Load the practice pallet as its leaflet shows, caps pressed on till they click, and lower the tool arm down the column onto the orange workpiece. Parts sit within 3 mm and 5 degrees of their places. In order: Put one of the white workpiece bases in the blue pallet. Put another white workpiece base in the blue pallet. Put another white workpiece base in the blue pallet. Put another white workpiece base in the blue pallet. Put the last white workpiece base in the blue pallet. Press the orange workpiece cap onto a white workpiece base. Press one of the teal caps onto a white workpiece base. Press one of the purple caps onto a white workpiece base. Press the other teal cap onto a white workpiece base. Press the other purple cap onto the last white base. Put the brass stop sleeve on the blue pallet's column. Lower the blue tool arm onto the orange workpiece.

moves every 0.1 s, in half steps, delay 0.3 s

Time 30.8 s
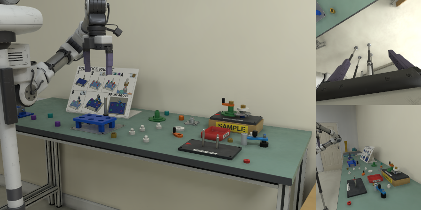C513 R449549562500600500575500433110e415528636

hold
R500502503
R501506507
R504512518e483504511
R508518528500498500460e463498517
R509526541500496500460e459506521
R512532550500496500460e457516525
R516540562500494500460e443514528
R519548574500494500469e437518527
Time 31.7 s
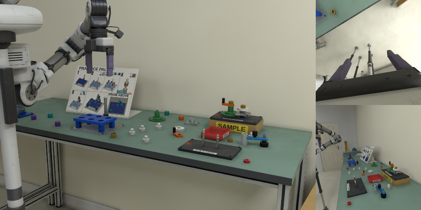C513 R450551566500600500575500434096e411529639

R519552579500494500500e433514523
R519552579e443522522
R517552578501496499500e452526519
R520552578501494499500e450512512
R522552579501494499500e456512509
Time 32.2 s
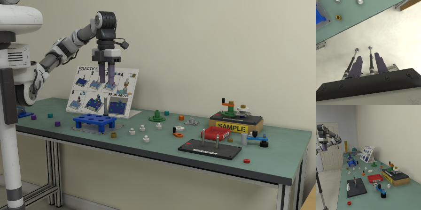C513 R455563583500600500578500438036e396533646

R522552579500494500500e470526512
R523552578500494500500
R523550578501494499500
R522550577501494499500e483528508
R520550575e482502501
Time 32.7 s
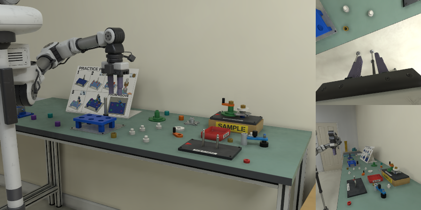C513 R460575602500600500581500441036e384539650

R522552577500496500500e486498500
R522554579501494499500e493518504
R519556579501494499500
R517556578500494500500
R517556572500494500500
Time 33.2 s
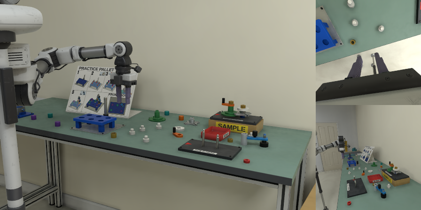C513 R466590623500600500583500445036e380544651

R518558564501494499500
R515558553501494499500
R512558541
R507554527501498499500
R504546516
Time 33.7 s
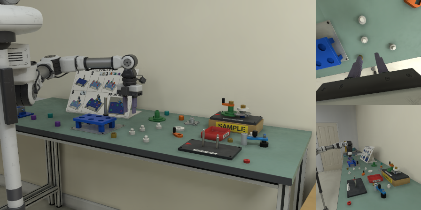C513 R471605644500600499586500450036e381553653

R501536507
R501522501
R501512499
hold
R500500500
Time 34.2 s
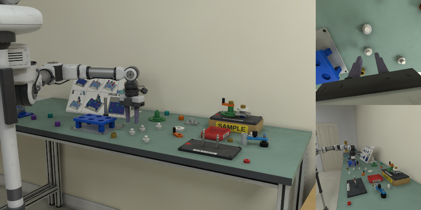C513 R473620653500600500588500452036e382560654

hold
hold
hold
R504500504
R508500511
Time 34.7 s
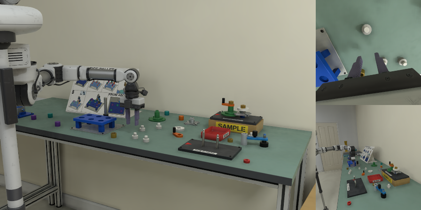C513 R473622653500600500588500452036e382561654

R515500521
R524500530
R532502539
R536506543
R532512539
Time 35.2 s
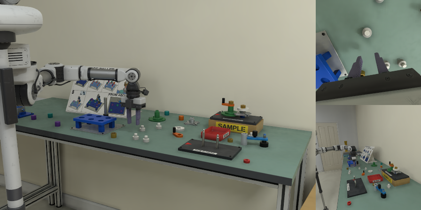C513 R475621655500600500588500452036e384561654

R524518530
R515526521
R508530511
R504526504
R501518501
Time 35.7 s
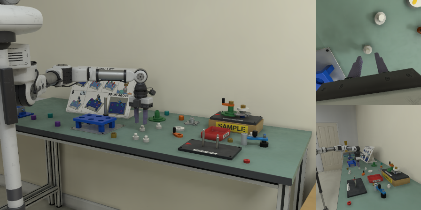C513 R483624665500600500588500452036e393562653

hold
R500502500
hold
hold
R500500500500500500494
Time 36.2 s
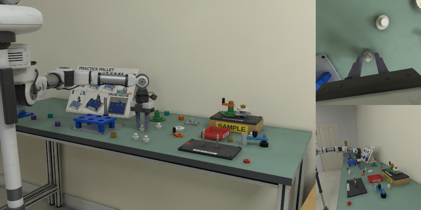C513 R484630667500600500588500452036e395565652

hold
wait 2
R500500500500500500494
hold
R500500500500500500494
hold
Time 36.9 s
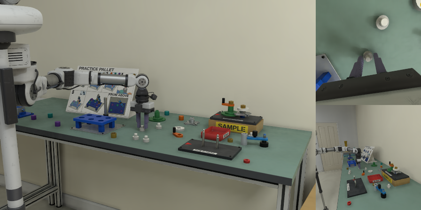C513 R484630667501600500588500452024e395565652

R500500500500500500494
hold
R500500500500500500495
hold
hold
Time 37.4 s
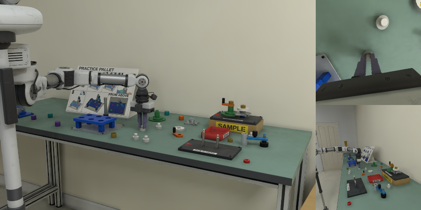C513 R484630667501600500588500452014e395565652

hold
R499494501
R500484503
R500472503
R500460500
R499446501
R496438501
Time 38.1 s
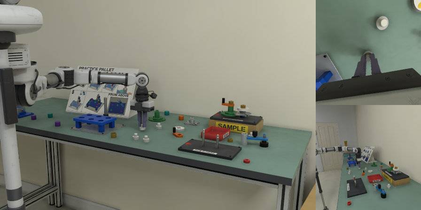C513 R484627667501600500588500452014e395565652

R487444504
R479454507
R467466509
R457474514
R445486518
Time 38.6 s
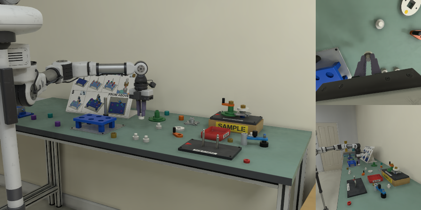C513 R482613668501600500588500452014e393558652

R433496523
R422500526
R415500527
R411502529
R409502530
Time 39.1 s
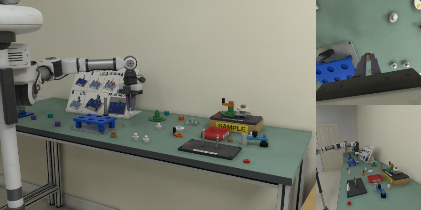C513 R468609672501600500588499452014e381554653

R411500531
R412500530
R408500529500500503500
R408498529
R413496529
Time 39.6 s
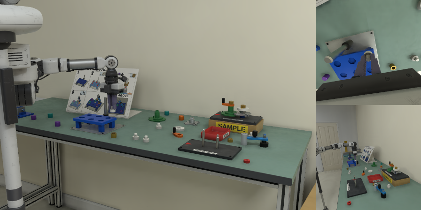C513 R444609681501600500588499452014e359555652

R422500526
R436506520
R452512516e469518488
R467518512e477518491
R480522508
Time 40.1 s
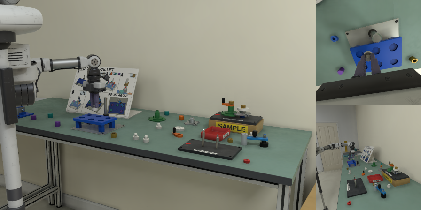C513 R421609688500600500588500452014e342555646

R490522504
R499518501
hold
hold
hold
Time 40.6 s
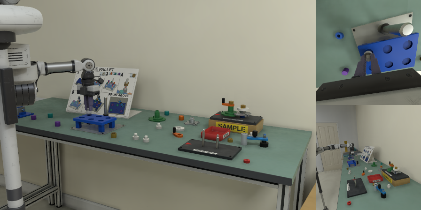C513 R414614690500600500588500452014e336558644

R503502500
R503504500
R500506500
R499506499
R499508499
R500508500
